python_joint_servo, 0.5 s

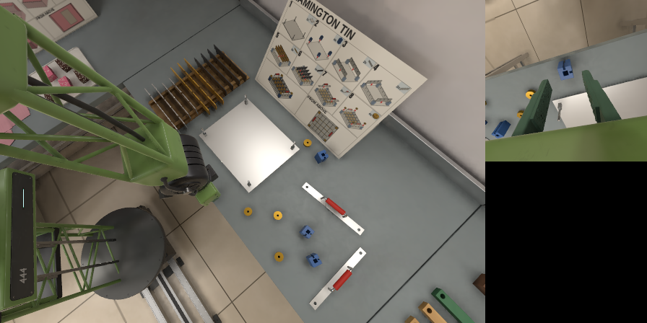R joints 0 41 128 -1 11 -18, 680 0 939, 0 0 -100, -32 95 0, 50. Torso joints 755. Base. Camera 778 -158 1556, 3 32 -95, 95 -32 -7
arm.servo_j([0.000, 0.719, 2.237, -0.010, 0.188, -0.311])
arm.gripper.move(0.050)
torso.move(0.755)
base.move(0.000, 0.000, 0.000)

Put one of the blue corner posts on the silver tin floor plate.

arm.servo_j([0.001, 0.743, 2.237, -0.008, 0.161, -0.320])
